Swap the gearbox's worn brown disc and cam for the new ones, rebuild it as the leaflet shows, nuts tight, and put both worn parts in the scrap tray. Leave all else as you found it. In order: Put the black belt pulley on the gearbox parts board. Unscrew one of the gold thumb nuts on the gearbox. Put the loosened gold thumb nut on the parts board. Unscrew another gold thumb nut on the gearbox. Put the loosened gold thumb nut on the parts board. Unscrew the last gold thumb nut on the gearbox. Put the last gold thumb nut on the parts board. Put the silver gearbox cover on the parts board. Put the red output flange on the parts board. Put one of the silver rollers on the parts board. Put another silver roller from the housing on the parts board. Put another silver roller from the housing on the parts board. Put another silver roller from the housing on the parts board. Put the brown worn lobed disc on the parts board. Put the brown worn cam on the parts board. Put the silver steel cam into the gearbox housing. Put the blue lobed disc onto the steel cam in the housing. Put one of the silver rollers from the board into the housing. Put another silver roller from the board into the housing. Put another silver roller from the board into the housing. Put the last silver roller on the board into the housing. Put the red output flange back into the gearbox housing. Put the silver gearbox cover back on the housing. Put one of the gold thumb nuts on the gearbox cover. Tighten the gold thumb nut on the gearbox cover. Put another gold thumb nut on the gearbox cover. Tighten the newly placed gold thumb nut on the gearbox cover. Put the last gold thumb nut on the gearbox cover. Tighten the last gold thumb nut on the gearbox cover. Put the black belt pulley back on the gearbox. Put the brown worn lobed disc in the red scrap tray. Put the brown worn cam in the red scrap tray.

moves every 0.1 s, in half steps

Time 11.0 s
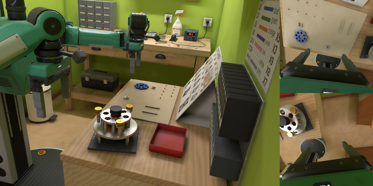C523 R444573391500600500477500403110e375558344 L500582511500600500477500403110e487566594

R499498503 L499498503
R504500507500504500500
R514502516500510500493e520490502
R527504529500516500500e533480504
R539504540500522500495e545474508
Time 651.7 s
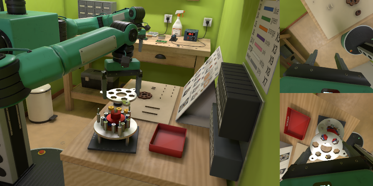C523 R487583431500600500405500470107e424545365 L499580586500600500415500447060e440550653

R476534466e469516477
R492548488
R500538500
R498528501
R497512499
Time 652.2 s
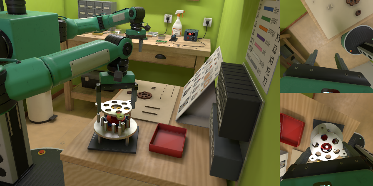C523 R484593427500600500404500473107e419549361 L499580586500600500415500447060e440550653

R497502499500502500500
hold
hold
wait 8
R496500499
R496502499
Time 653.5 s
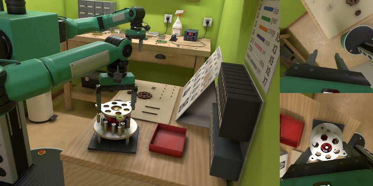C523 R484594427500600500403500474107e419550361 L499580586500600500415500447060e440550653

R496504499
R496502501
R496502501
R498502501
R497502499
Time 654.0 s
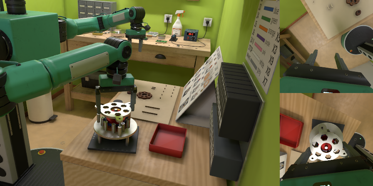C523 R483595427500600500403500474107e419550361 L499580586500600500415500447060e440550653

R497502499
R497502499
R498502501
R498502501
R497504499
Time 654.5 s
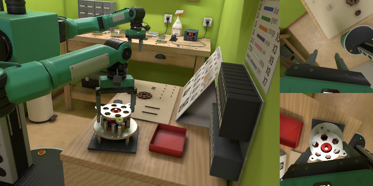C523 R484596427500600500403500474107e419551361 L499580586500600500415500447060e440550653

hold
R497502499
R498502501
R497502499
R497502499
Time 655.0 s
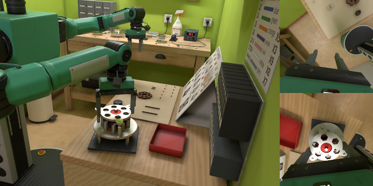C523 R483597427500600500403500474107e419551361 L499580586500600500415500447060e440550653

R497502499
R498502501
R498502501
R497502499
R497502499
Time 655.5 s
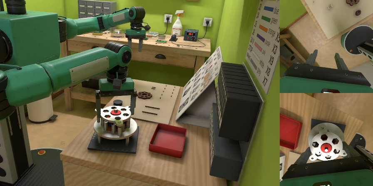C523 R483599427500600500403500474107e419552361 L499580586500600500415500447060e440550653

R497502499
R497502499
R497502499
R497502499
R497502499
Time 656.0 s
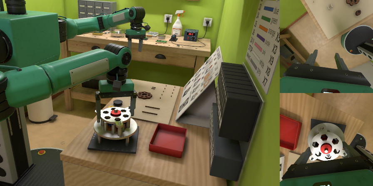C523 R483600427500600500403500474107e419553361 L499580586500600500415500447060e440550653

R498502501
R498502501
R497502499
R497500499
R497500499500498500500
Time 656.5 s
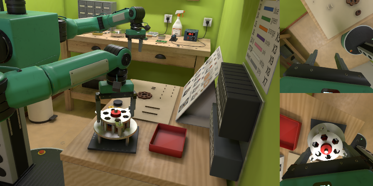C523 R483601427500600500403500474107e419553361 L499580586500600500415500447060e440550653

R497498499500500500500
hold
hold
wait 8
R498498501500498500514
hold
